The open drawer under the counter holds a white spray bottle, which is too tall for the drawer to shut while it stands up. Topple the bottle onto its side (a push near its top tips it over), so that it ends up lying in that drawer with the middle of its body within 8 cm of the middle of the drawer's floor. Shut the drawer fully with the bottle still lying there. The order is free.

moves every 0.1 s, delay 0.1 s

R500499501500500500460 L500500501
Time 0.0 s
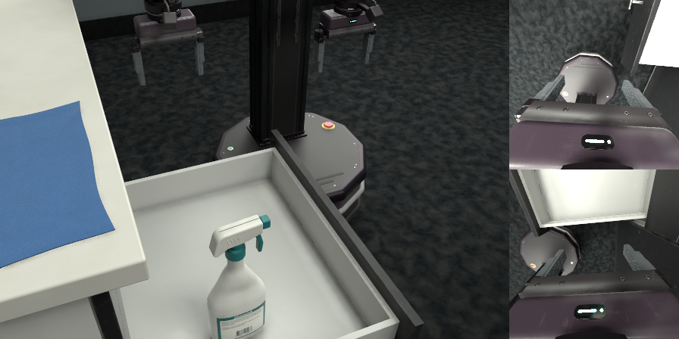C539 R456623482500600500407500464110e410541536 L549633514500600500407500464110e591606589

R502502499496500499460 L505502504
R504507495489500496460e499517526 L511506509
R506510493485501495500e500526538 L520513516
R507510492484501494500e504529542 L528518523
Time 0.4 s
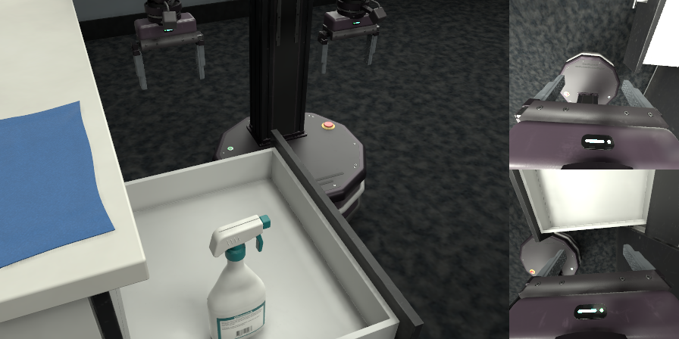C539 R457626480504599487407499464095e410547546 L554636517500600500407500464110e593606595

R507509491483501494460e509531546 L534522526
R506508490483501494460e515534549 L536524527
R506506489483501494471e522536550 L537524528
R506505489483501495500e529536549 L537524529
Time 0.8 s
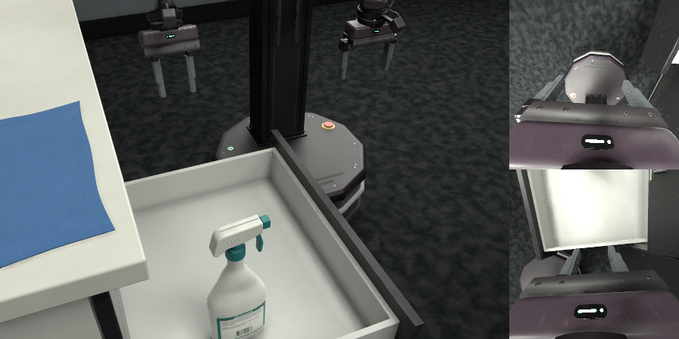C539 R460630475513592463406499466038e416561566 L570646529500600500407500464110e598602614

R507506487485501495500e531534540 L536524528
R509507482487500495500e527528525 L534522526
R512507472491500497500e513521496 L528518521
R515504461 L520513515
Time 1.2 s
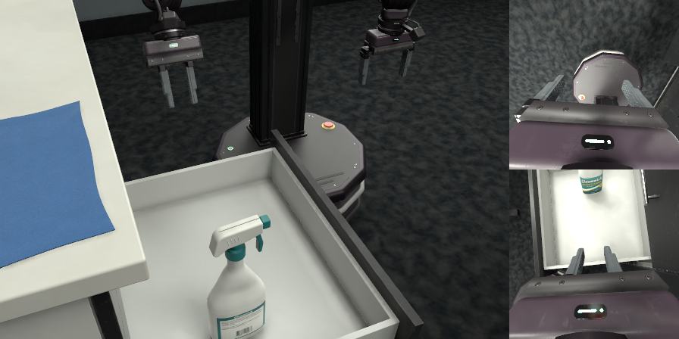C539 R465633464518583447406499467037e426574575 L585656541500600500407500464110e592596629

R517500453 L512508509
R517497451
R517494452
R516492453501500501500 L501500501
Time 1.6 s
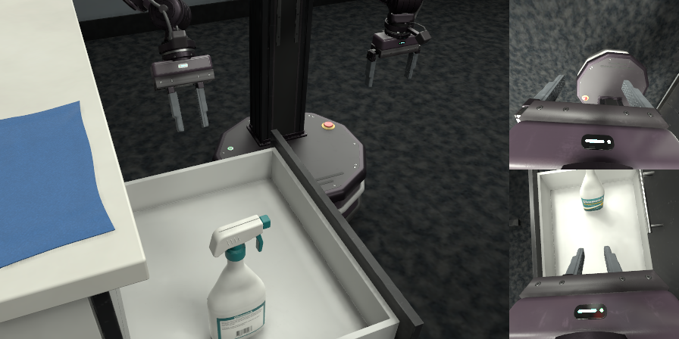C539 R471633445518583446406499467037e425579551 L587658542500600500407500464110e590594631

R516492453
R516493453
R516493453500500500500
R517492453
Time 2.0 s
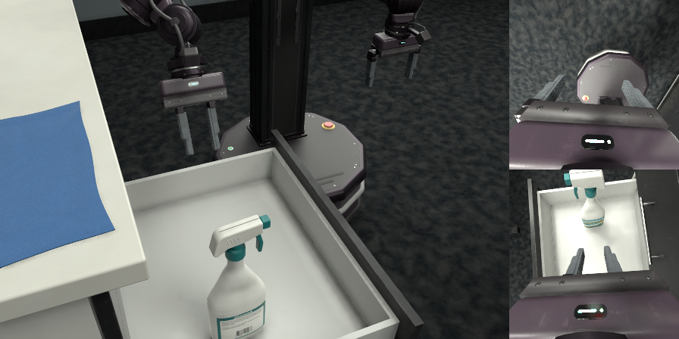C539 R479630421517584448406498467037e432580528 L587658542500600500407500464110e591594632

R517493452500500500500
R517494452
R519496453501500500500
R519497453
